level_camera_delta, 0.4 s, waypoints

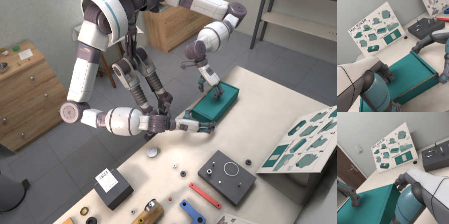R 91 859 648, 59 46 66, 74 0 -67, 119, tips 22 -24 146, 30 130 152, 6 128 155. L 141 816 790, -3 100 3, -75 -4 65, 67, tips 21 -15 153, 30 -101 154, 6 -104 154. Base. Camera 907, -8 77 63, 99 10 0

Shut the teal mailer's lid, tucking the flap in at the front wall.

R461474462t500495497i500510495m500513493 L500490499501500501499t500500500i500500501m500501501 B500500500
